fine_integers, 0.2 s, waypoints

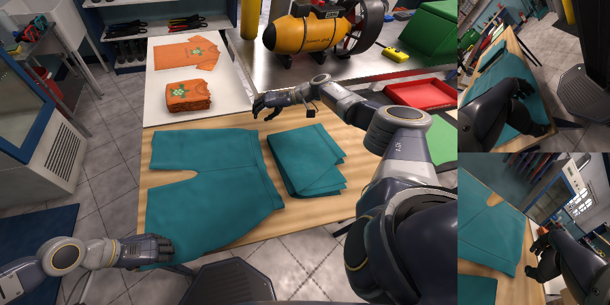R 640 -278 905, 19 34 -92, 25 89 38, 31, tips 15 24 124, 21 70 125, 4 70 125, -13 70 122, -28 73 109. L 226 175 815, 0 0 -100, 0 100 0, 77, tips 15 0 124, 21 -91 125, 4 -93 125, -13 -89 121, -27 -90 109. Base. Camera 114 -27 1441, 57 -12 -81, -22 -98 -1
63975,-27804,90471,4276,29123,5543,3126,1454,2365,12414,2102,6992,12550,378,6989,12511,-1264,7041,12174,-2783,7256,10950,22616,17513,81543,-77,31381,-19,7706,1499,5,12415,2095,-9146,12490,378,-9256,12490,-1254,-8902,12129,-2705,-8961,10901,0,0,0

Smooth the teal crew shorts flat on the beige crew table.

63999,-27777,90470,4274,29125,5538,3094,1470,2425,12440,2098,6938,12546,382,6950,12505,-1258,6973,12168,-2701,7242,10948,22650,17805,81185,-80,31402,11,8575,1506,330,12371,2095,-9022,12526,361,-9531,12554,-1252,-8805,12127,-2758,-8911,10861,13,20,-1
